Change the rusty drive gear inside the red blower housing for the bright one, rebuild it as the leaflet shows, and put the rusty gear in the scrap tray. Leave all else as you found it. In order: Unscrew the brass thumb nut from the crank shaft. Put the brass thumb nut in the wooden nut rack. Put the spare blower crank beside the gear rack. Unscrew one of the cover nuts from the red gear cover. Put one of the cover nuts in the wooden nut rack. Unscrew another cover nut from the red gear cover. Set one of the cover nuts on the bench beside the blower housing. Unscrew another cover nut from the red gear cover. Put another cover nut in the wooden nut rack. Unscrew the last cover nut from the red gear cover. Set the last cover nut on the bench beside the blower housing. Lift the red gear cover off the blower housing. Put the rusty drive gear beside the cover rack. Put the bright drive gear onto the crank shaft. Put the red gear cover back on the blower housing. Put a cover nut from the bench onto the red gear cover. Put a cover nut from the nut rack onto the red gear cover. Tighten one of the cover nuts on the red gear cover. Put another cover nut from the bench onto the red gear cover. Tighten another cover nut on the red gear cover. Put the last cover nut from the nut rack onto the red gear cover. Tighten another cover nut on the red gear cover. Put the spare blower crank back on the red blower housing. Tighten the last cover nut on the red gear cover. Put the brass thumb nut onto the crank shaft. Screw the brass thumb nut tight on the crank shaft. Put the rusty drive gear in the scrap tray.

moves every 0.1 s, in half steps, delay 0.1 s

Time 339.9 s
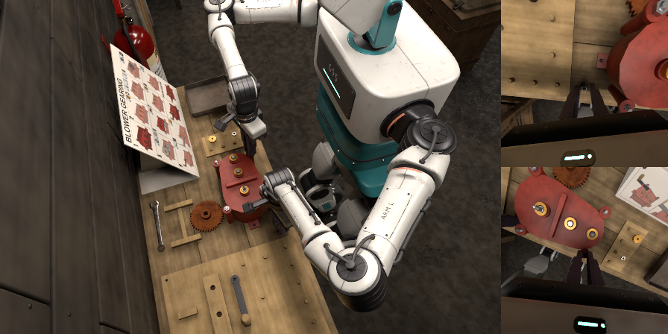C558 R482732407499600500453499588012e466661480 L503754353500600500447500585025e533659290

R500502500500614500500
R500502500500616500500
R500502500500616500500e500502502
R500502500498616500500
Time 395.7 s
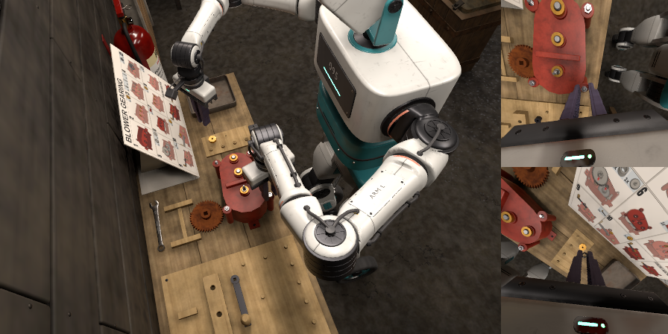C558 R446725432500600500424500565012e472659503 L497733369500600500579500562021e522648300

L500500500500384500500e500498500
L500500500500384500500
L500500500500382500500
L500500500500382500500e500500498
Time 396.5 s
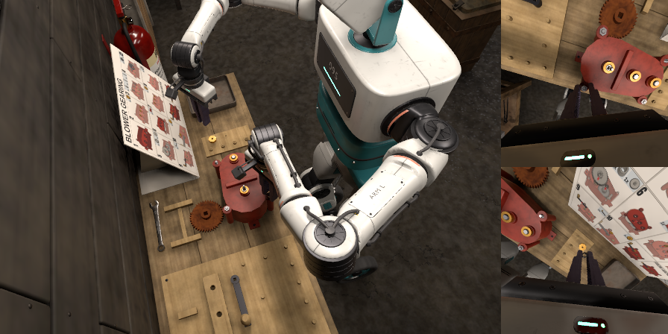C558 R446725432500600500424500565012e472659503 L497733369500600500424500565021e522649300

L500500500500388500500
L500500500500424500500e500496502
L500500500500470500500
L500500500500494500500
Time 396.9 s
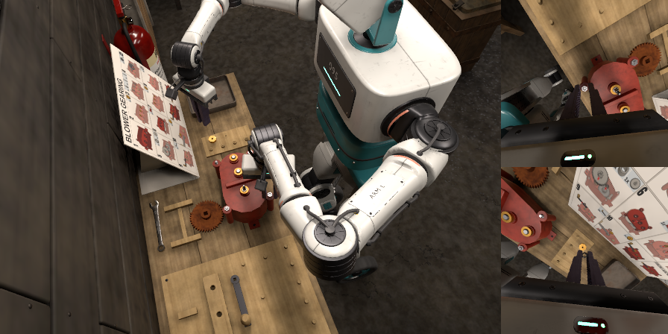C558 R446725432500600500424500565012e472659503 L497733369500600500400500503021e522648300

L500500500
L500500500500500500479
hold
hold
hold
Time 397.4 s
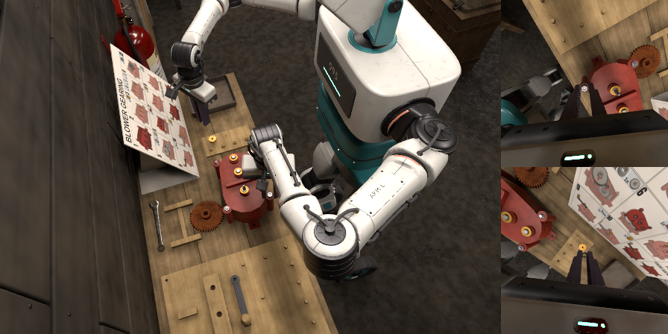C558 R446725432500600500424500565012e472659503 L497733369500600500400500502020e522648301

L500500500500504500500
L500500500500540500500
L500500500500586500500
L500500500500612500500
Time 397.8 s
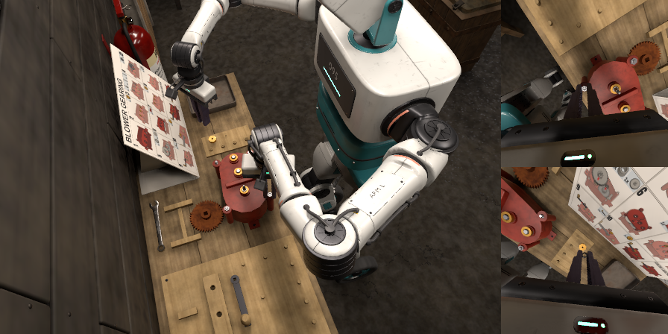C558 R446725432500600500424500565012e472659503 L497733369500600500401500515012e522648301

L500500500500616500500e500498500
L500500500500616500500
L500500500500618500500
L500500502500618500500e500498500
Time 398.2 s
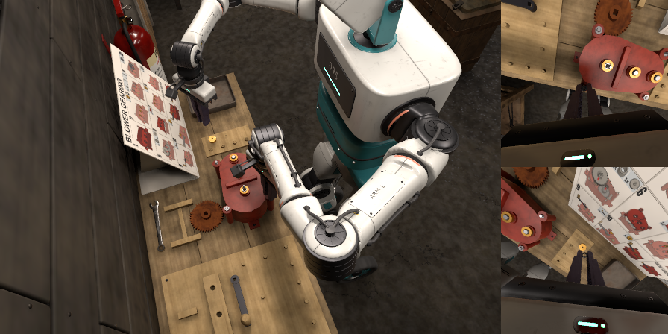C558 R446725432500600500424500565012e472659503 L497733369500600500447500585012e522648300

L498500502500616500500
L498500502500616500500
L500500502500616500500e500496500
L500500502500616500500
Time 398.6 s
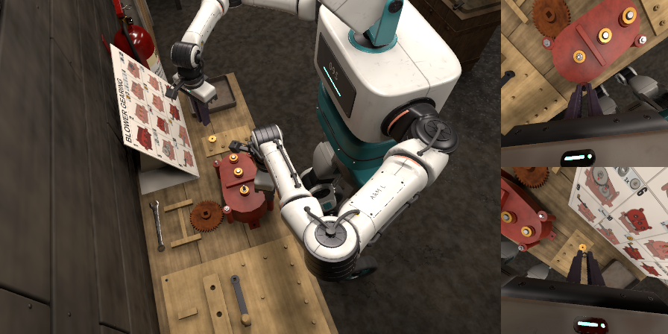C558 R446725432500600500424500565012e472659503 L497733369500600500532500595012e522649300

L500500502500618500500
L500500502500618500500e497496504
L500500502500616500500
L499500504500616500500
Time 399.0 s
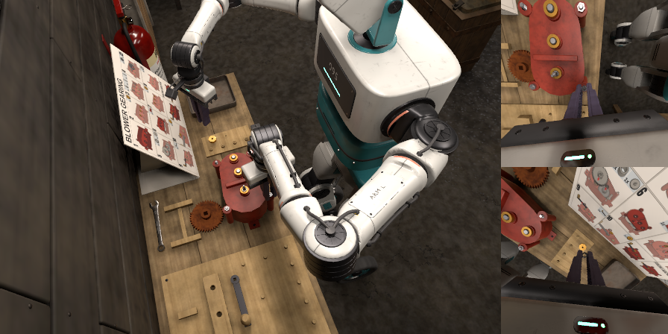C558 R446725432500600500424500565012e472659503 L497733369500600500594500535012e522648300

L499500504502618500500e500500500
L499500504502618500500
L500500502502616500500
L502500502502616500500e502502498
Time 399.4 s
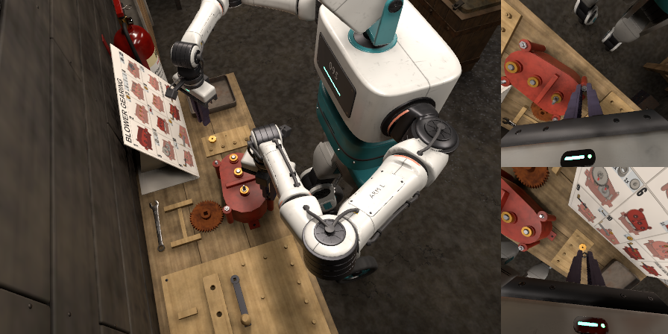C558 R446725432500600500424500565012e472659503 L497733369500600500587500450012e521648301

L502500502500618500500
L502500502500618500500e500496500
L502500502500616500500
L502500502500616500500
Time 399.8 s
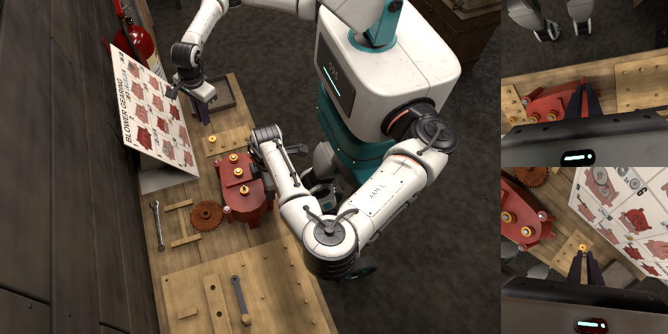C558 R446725432500600500424500565012e472659503 L496733369500600500516500401012e522648301

L502500502500618498500e500500498
L502500502500618498500
L502500500500614498500
L502500500500576500500e503496496
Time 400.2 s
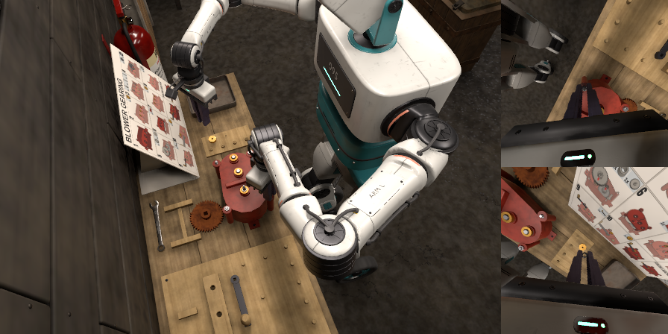C558 R446725432500600500424500565012e472659503 L497733369500600500434499425012e521648301

L500500500500530500500
hold
hold
L500500500500498500515
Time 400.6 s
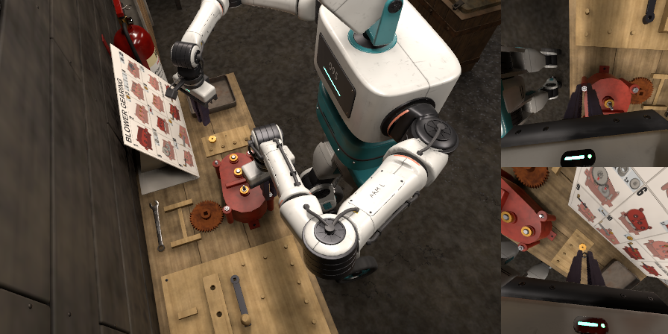C558 R446725432500600500424500565012e472659503 L497733369500600500412499452012e521647301

L500500500500500500509
hold
hold
hold
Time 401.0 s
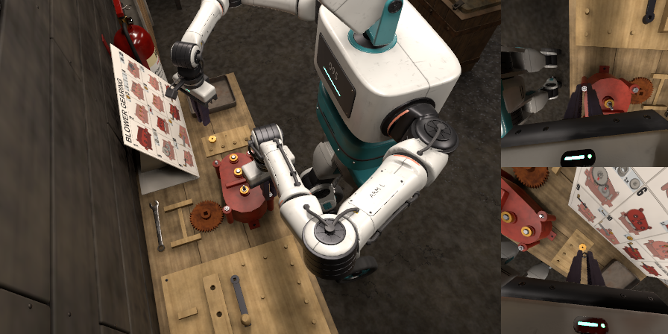C558 R446725432500600500424500565012e472659503 L497733369500600500412499453012e522647301

hold
L500500500500496500500
L500500500500460500500
L500500500500414500500
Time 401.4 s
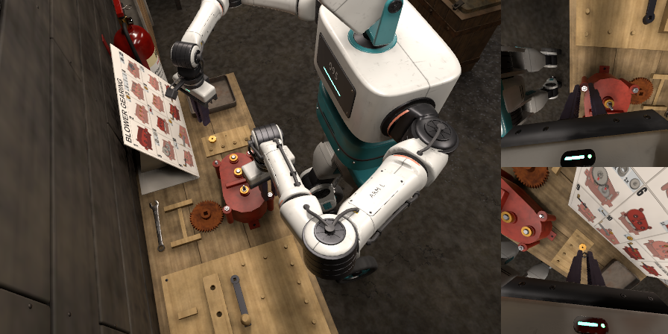C558 R446725432500600500424500565012e472659503 L497733369500600500413500451021e521648301

L500500500500388500500e500496500
L500500500500384500500
L500500500500384500500
L500500500502382500500
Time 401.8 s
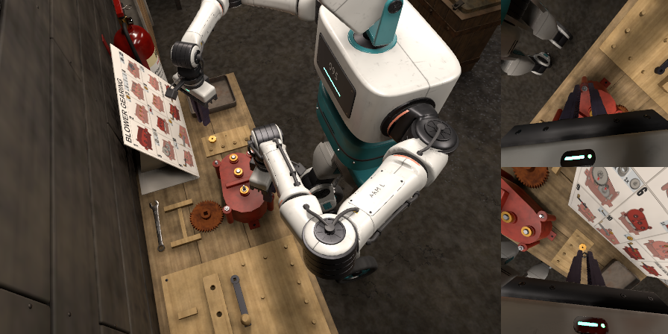C558 R446725432500600500424500565012e472659503 L497733369500600500469500405021e521647301

L500500500500382500500e500496500
L500500500500384500500
L500500500500384500500
L502500500500384500500
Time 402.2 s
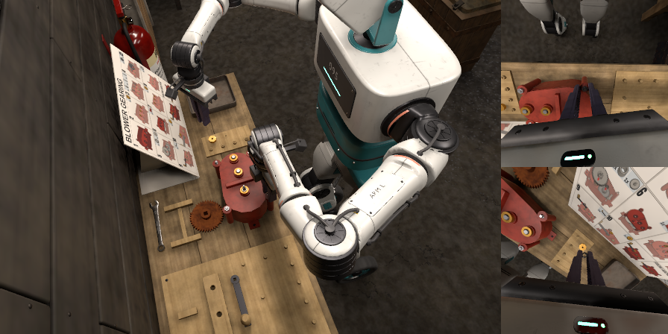C558 R446725432500600500424500565012e472659503 L496733369500600500554500416021e522648300

L500500500500384500500e500496500
L500500500500382500500
L500500500500382500500
L500500500500384500500e497502504
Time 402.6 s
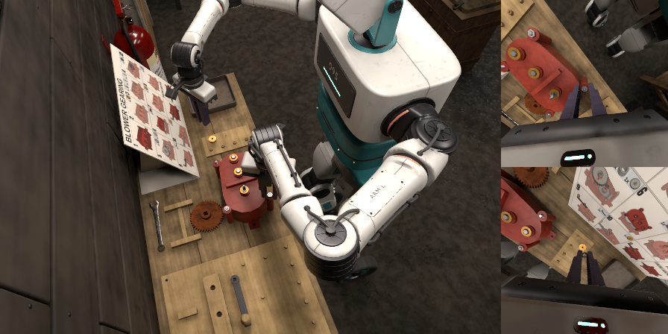C558 R446725432500600500424500565012e472659503 L497733369500600500599500489021e522648300

L500500500500384498500
L500500500500384498500e500494500
L500500500500382500500
L500500500500382500500
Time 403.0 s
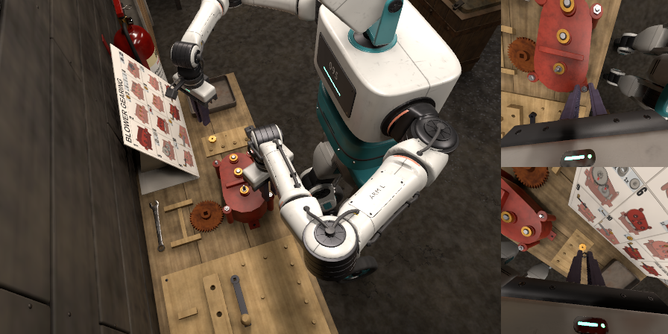C558 R446725432500600500424500565012e472659503 L497733369500600500572500570021e522648300

L500500500500384500500
L500500500500384500500e500498500
L500500500500384500500
L500500500500384500500
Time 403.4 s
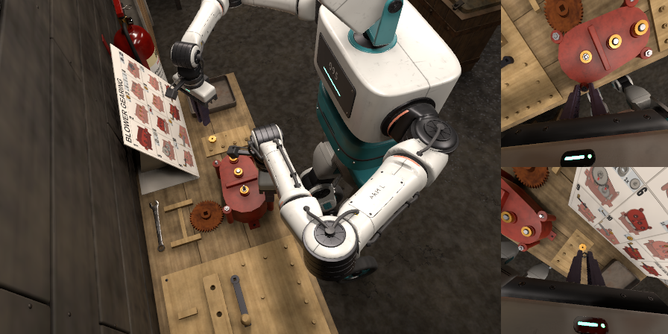C558 R446725432500600500424500565012e472659503 L497733369500600500491500600021e522648300

L500500500500382500500e500502498
L500500500502382500500
L500500500502384500500e502498498
L500500500500386500500
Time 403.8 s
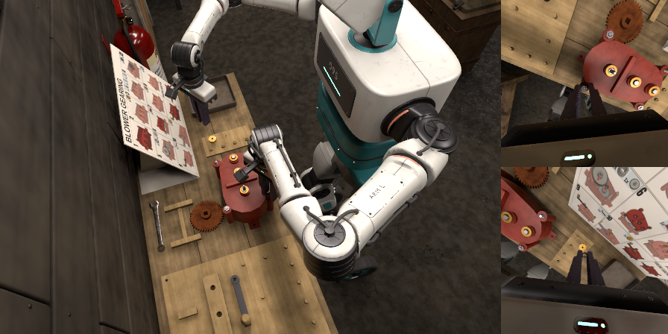C558 R446725432500600500424500565012e472659503 L497733369500600500417500556021e522649300

L500500500500422500500
L500500500500470500500
L500500500
hold
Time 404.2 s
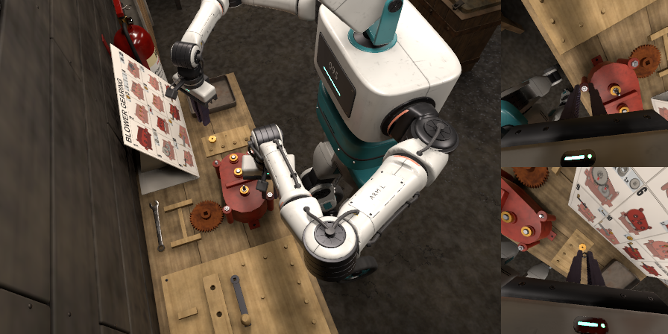C558 R446725432500600500424500565012e472659503 L497733369500600500400500502021e522649300

L500500502500500500479
hold
hold
hold
hold
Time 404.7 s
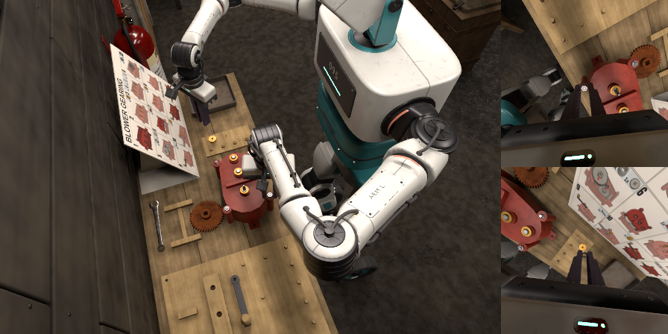C558 R446725432500600500424500565012e472659503 L497733369500600500400500502014e521649300

hold
L500500500500504500500
L500500500500540500500
L500500500500586500500e500494502
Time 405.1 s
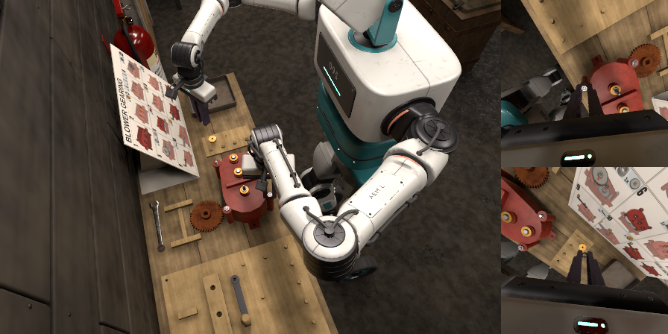C558 R446725432500600500424500565012e472659503 L497733369500600500400500507014e521649300

L500500500500610500500
L498500500500616500500
L498500500500618500500e500500500
L498500502500618500500
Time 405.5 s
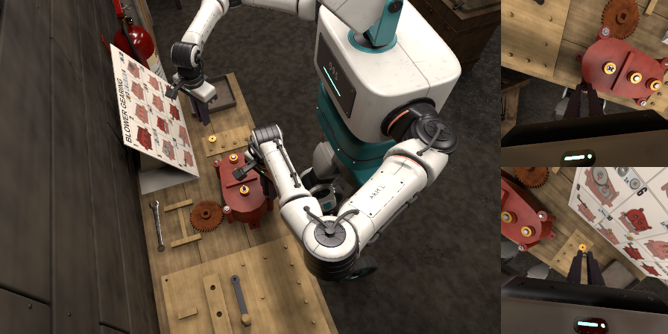C558 R446725432500600500424500565012e472659503 L497733369500600500437500578014e522649300

L498500502500616500500
L498500502500616500500e497496504
L498500502500618500500
L497500504502618500500
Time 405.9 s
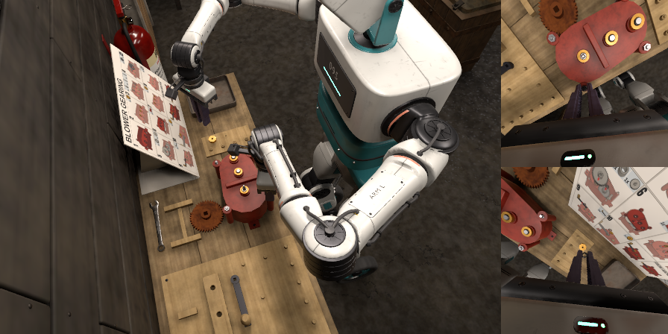C558 R446725432500600500424500565012e472659503 L497733369500600500521500598014e522648300

L497500504502616500500e500496502
L497500504502616500500
L497500504502616500500
L499500504502618500500
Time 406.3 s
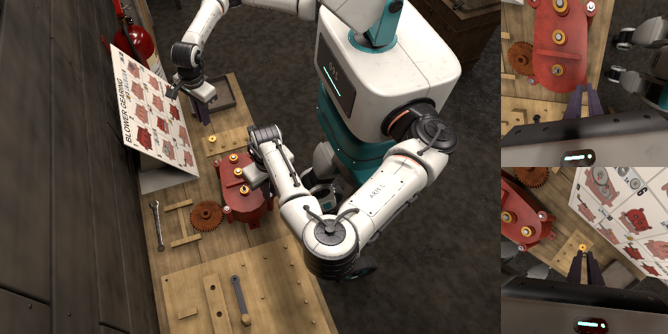C558 R446725432500600500424500565012e472659503 L497733369501600499589500546014e521648301

L499500504502618500500e500500500
L499500506502616500500
L499500506502616500500e500496500
L501500504502618500500
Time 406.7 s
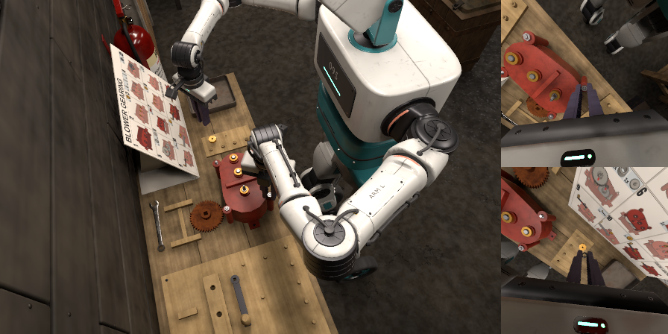C558 R446725432500600500424500565012e472659503 L497733369500600499592500460014e521648301

L501500504502618500500
L501500504502616498500e500496502
L501500504502616498500
L501500504500618500500
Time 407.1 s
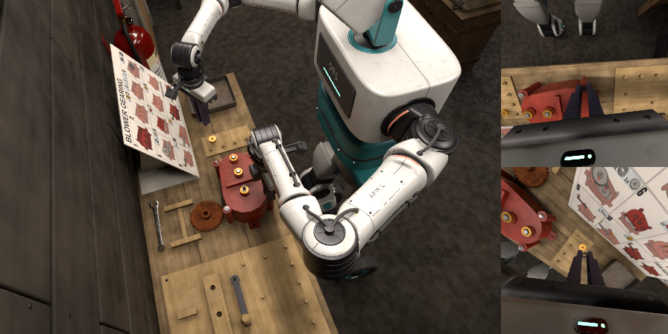C558 R446725432500600500424500565012e472659503 L496733369500600500527500404014e521648301

L502500502500618500500
L502500502502616500500e502498498
L502502502502616498500
L502502502500614498500
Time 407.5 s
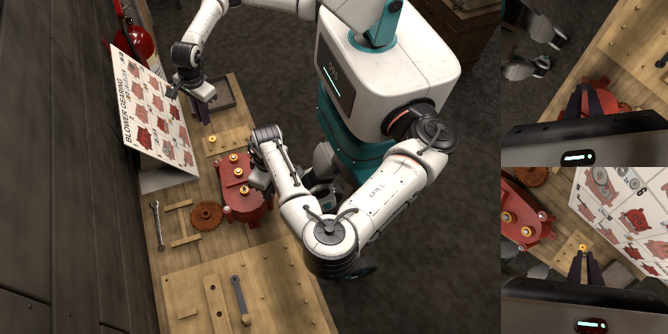C558 R446725432500600500424500565012e472659503 L496733369499600500443500418014e521648301

L502500500500578500500
L502500500500530500500
L500500500500506500500
hold
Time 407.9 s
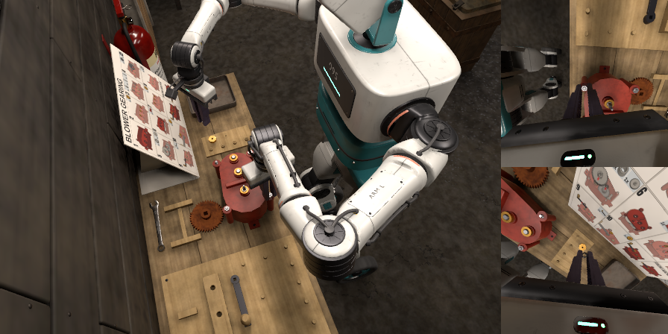C558 R446725432500600500424500565012e472659503 L496733369500600500412500452014e521648300

hold
L500500500500500500515
L500500500500500500507
hold
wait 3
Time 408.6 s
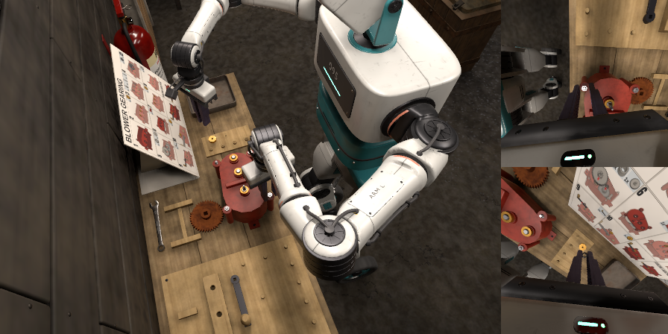C558 R446725432500600500424500565012e472659503 L497733369500600500412500452021e521648301

L500500500500496500500
L500500500500460500500e500494500
L500500500500414500500
L500500500500390500500
